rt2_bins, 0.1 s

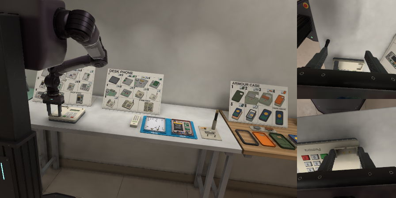R 304 76 818, 0 -1 -100, -10 100 -1, 53. L 320 296 922, 4 -31 -95, 99 11 0, 88. Base. Camera -756 -647 1400, 93 13 -34, 18 -98 9

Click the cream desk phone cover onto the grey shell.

0 127 128 127 128 128 128 154 128 128 128 128 128 128 50 128 128 128
